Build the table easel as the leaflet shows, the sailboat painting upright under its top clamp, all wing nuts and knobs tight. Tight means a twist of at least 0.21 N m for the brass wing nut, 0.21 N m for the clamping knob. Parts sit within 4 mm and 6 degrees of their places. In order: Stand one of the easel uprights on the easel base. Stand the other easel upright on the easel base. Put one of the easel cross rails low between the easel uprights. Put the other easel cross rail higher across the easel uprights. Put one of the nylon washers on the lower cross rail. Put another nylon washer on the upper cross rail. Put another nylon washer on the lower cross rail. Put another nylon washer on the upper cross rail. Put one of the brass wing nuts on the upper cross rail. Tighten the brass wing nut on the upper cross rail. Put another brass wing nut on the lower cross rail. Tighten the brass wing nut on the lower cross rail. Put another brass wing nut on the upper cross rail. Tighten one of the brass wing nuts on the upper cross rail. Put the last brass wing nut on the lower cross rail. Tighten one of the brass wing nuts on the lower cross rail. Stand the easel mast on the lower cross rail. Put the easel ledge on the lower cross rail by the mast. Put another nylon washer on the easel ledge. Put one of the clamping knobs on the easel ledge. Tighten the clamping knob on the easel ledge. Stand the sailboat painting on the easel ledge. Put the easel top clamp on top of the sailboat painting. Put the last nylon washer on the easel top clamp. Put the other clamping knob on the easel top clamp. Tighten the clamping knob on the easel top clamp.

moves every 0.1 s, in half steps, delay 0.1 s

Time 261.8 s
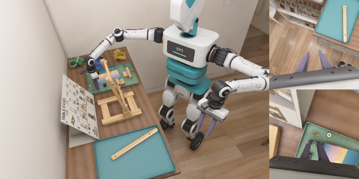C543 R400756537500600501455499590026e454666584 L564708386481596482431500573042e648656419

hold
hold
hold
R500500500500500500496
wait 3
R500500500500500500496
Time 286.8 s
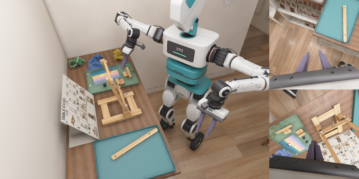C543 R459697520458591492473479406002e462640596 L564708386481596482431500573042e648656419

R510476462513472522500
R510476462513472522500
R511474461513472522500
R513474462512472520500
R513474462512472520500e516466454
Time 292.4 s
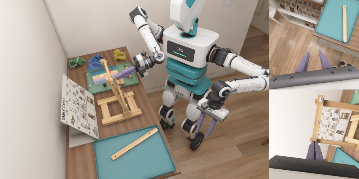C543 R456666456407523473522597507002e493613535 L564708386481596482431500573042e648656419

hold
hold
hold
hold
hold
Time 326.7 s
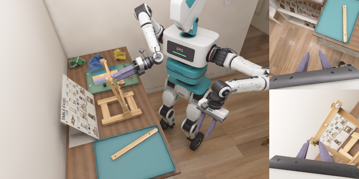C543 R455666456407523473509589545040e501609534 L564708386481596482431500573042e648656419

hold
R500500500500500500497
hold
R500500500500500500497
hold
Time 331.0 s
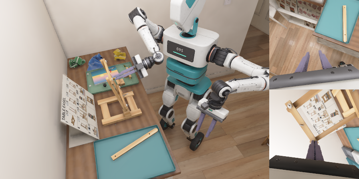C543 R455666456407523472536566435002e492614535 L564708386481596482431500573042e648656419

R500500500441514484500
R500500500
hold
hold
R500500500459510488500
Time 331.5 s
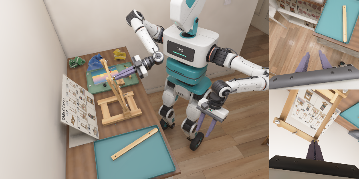C543 R455666456407523471535535413002e488617535 L564708386481596482431500573042e648656419

R499500502416520475500e478520500
R497500501400524472500
R500502500408522474500
R500502500444514483500
R500502500479506494500
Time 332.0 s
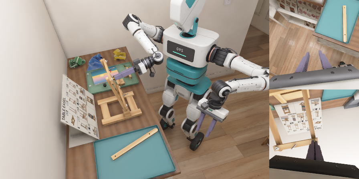C543 R454666456407522471519463409002e482622535 L564708386481596482431500573042e648656419

R500502500496502498500
hold
R501502498495502497500
R501502498459510488500
R500500500421518478500e479524501
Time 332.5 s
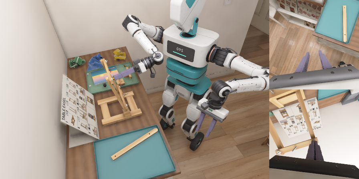C543 R454666456407522472515453413002e481624534 L564708386481596482431500573042e648656419

R497500501404522474500e487512503
R497500501408522474500e492510503
R500500500441514484500
R500500500479506494500
hold
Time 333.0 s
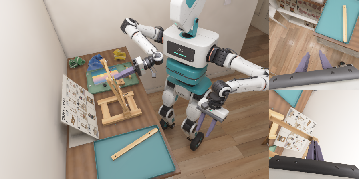C543 R454666457406522472490408462002e478628534 L564708386481596482431500573042e648656420

hold
R500500500459510488500e504490500
R500500500417520478500e508486502
R500498500402524473500e502496501
R500498500408522474500e499500502
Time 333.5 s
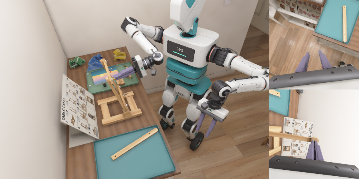C543 R454666457406521472477403502002e479627534 L564708386481596482431500573042e648656419

R500498500441514484500
R500498500478506495500
hold
hold
R500498500459510488500e506492501
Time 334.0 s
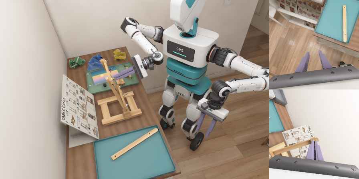C543 R454666457406522473469413538002e478627534 L564708386481596482431500573042e648656419

R500498500417520478500e502498501
R502498501401524474500e498502499
R502498501407522475500e504494500
R500500500441514484500e508490502
hold
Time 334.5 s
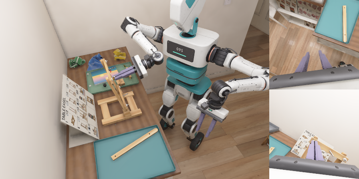C543 R454667456406522473467467588002e479626534 L564708386481596482431500573042e648656419

hold
R500500500500500500500
hold
R502500501494502499500
R502500501459510488500e491508500
R500500500420518477500e493506501
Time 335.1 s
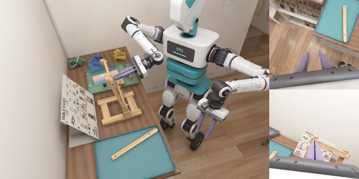C543 R454667456406522473468473591002e479626534 L564708386481596482431500573042e648656419

R500498500404524474500e502498501
R500498500408522474500e498504499
R500498500441514484500
hold
hold
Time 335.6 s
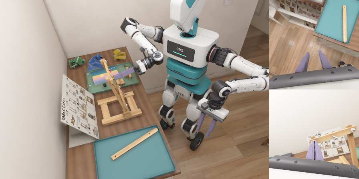C543 R454666456406523473486545588002e478628534 L564708386481596482431500573042e648656419

hold
R500500500461510489500
R500500500425518480500e483528498
R500500500445514485500
hold
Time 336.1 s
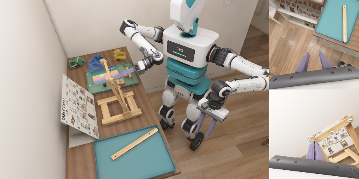C543 R454667456406523473497569572002e476631534 L564708386481596482431500573042e648656419

R500498500497500501500
hold
R499500502500500500500
hold
hold
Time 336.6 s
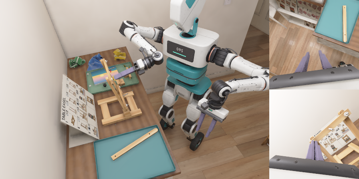C543 R454666456407523473500575566002e475632534 L564708386481596482431500573042e648656419

hold
hold
hold
R500500500500500500540
hold
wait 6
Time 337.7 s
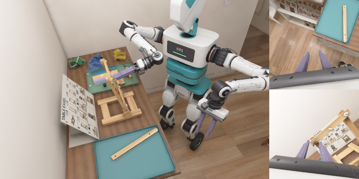C543 R454666456407523473500575566042e475632534 L564708386481596482431500573042e648656419

R501500498504498502500
R501500498538490510500
R500498500577482521500e521468502
R500498500596478526500
R500500500598476527500e529462501
R500502500598476527500
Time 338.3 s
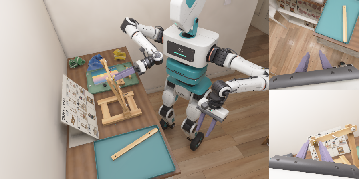C543 R454666456406523473483536592042e479627534 L564708386481596482431500573042e648656419

R502500501600476528500
R502502501601476526500e531470500
R500500500599478526500
R500500500598478527500
R500500500600476528500e531474500
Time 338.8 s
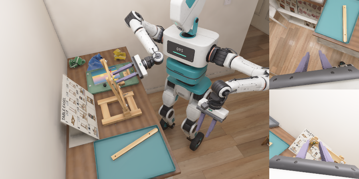C543 R454667456406522473465443575042e486618535 L564708386481596482431500573042e648656419

R500500500601476526500
R502500501599476526500
R500500500598476527500e531480500
R500500500600476528500
R501500498600476528500
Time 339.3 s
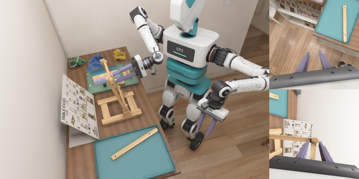C543 R454666457406522472481402489042e495612535 L564708386481596482431500573042e648656419

R501500498598476527500e504498500
R500500500598476527500
R500500500601476526500e496502500
R500500500600476528500
R500500500598476527500e496502498
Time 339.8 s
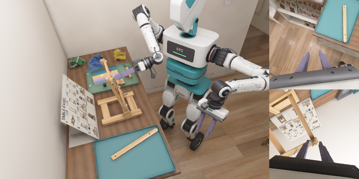C543 R454666456407522472515452414042e497610535 L564708386481596482431500573042e648656419

R500500500598476527500
R500500500600476528500e501500498
R500500500600476528500e498502499
R500500500598476527500
R500500500598476527500e497500501
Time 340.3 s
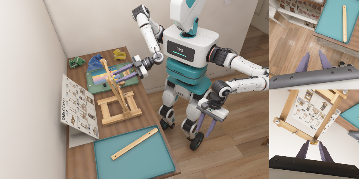C543 R454666456407523472536545418042e498610534 L564708386481596482431500573042e648656419

R502498501600476528500
R500500500601476526500e495502502
R500500500600476528500
R498500499598476527500
R500498500595478525500
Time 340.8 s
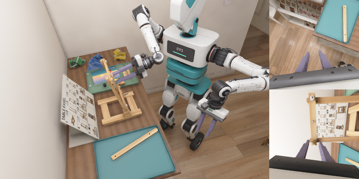C543 R455666456407523473525597498042e498610534 L564708386481596482431500573042e648656419

R500500500562486515500
R500500500524494505500
hold
R500500500500500500497
hold
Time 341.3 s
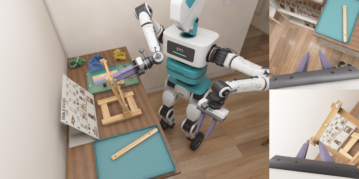C543 R455666456407524473510589545042e501608535 L564708386481596482431500573042e648656419

hold
hold
R500500500500500500497
hold
R500500500500500500497
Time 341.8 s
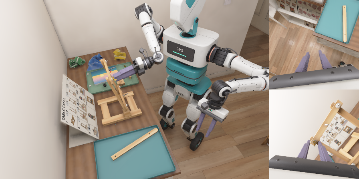C543 R455666456407523473510589544036e501608534 L564708386481596482431500573042e648656419

hold
R500500500500500500497
hold
R500500500500500500497
hold
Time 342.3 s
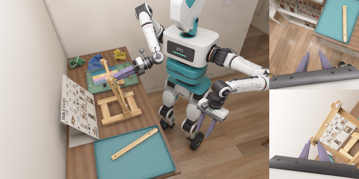C543 R455666456407523473510589544027e502608534 L564708386481596482431500573042e648656419

R500500500498500499497
hold
R500500500500500500497
hold
R500500500500500500497
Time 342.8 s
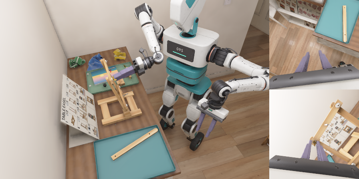C543 R455666456407524473510589544021e501608535 L564708386481596482431500573042e648656419

hold
R500500500500500500497
hold
R500500500500500500497
hold
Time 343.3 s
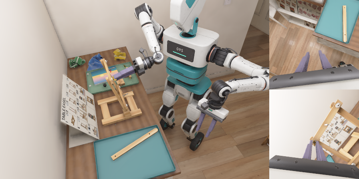C543 R455666456407524473510589544012e501608535 L564708386481596482431500573042e648656419

R500500500500500500497
hold
R500500500500500500497
hold
R500500500500500500497
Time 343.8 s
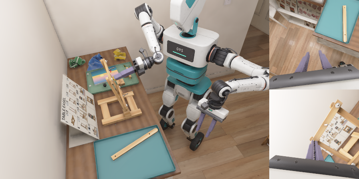C543 R455666456407524473510589544003e501608535 L564708386481596482431500573042e648656419

hold
hold
R500500500500500500507
hold
hold
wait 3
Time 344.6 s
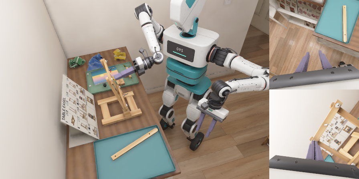C543 R455666456407524473510589544002e501608535 L564708386481596482431500573042e648656419

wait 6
R500500500458510490500
R500500500417520478500
R500500500402524473500
R497502501408522474500
R499502502441514484500
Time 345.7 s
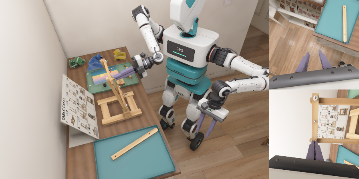C543 R455666456407523472528595486002e497611535 L564708386481596482431500573042e648656419

hold
R500502500
hold
R500502500493502496500
R500502500459510488500
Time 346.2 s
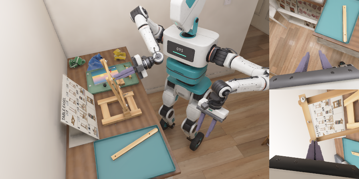C543 R454666456407523472531590469002e494612535 L564708386481596482431500573042e648656419

R498500499421518478500
R498500499404524472500e475518501
R500502500406522473500
R500502500441514484500
hold
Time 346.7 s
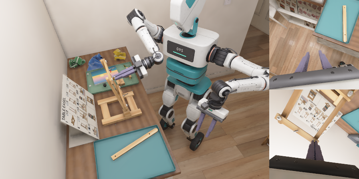C543 R454666456407523471536539415002e489616535 L564708386481596482431500573042e648656419

hold
R501502498500500500500
hold
hold
R500502500459510488500
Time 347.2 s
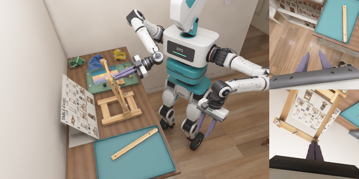C543 R454666456407523472535535413002e488617535 L564708386481596482431500573042e648656419

R500502500418520476500
R498502499403524471500
R500504500408522474500e476526499
R500504500443514485500
R500502500480504495500
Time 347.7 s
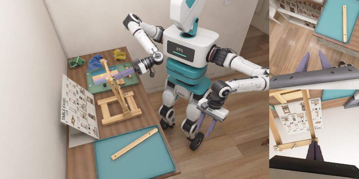C543 R454666456407522472519462409002e483622534 L564708386481596482431500573042e648656419

hold
R500504500501500498500
hold
R501502498495502497500
R501504498459510488500
R500504500421518478500
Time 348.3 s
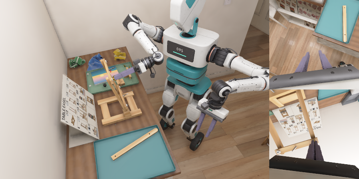C543 R454666456407522472517457411002e482623534 L564708386481596482431500573042e648656419

R498502499404522472500e482520500
R498502499409522472500e493508501
R500502500444514483500
R500502500479506494500
hold
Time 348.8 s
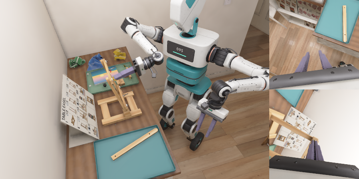C543 R454666456406522472490408461002e478627534 L564708386481596482431500573042e648656419

hold
R500502500461510489500e503494499
R500502500418520476500e504492500
R500502500402522473500e500500500
R500500500408522474500e502500501
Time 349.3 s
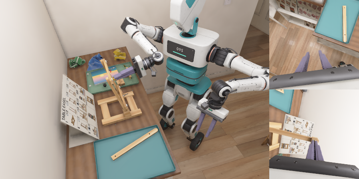C543 R454666456406522472480402493002e478627534 L564708386481596482431500573042e648655419

R500500500441514484500
R500500500479506494500e504496500
hold
hold
R500500500459510488500e498502499
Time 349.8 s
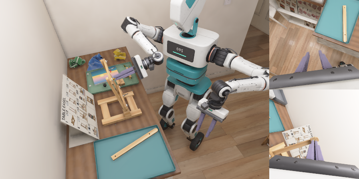C543 R454667456406522473469413538002e479626534 L564708386481596482431500573042e648656419

R501500498415520477500e494508499
R499500497400524472500e496504498
R498500499406522473500e494508499
R500500500441514484500
hold
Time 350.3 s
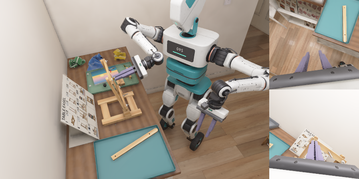C543 R454667456406522473466461586003e478628534 L564708386481596482431500573042e648656419

R500500500494502499507
hold
hold
R498500499498500499500
hold
hold
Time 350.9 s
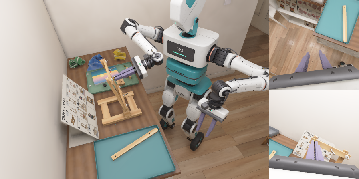C543 R454667456406522473468470590003e477628534 L564708386481596482431500573042e648656419

R500500500456510489500e504492502
R500500500413520476500e507488504
R499500502398524471507e496504503
R499500502404524474500
R497500501437516482507
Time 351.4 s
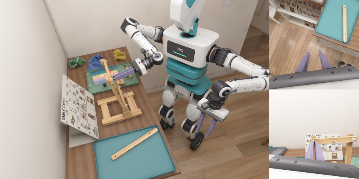C543 R454667456406523473480528594006e478628534 L564708386481596482431500573042e648656419

hold
R500500500492502498507
hold
hold
R500500500498500499500
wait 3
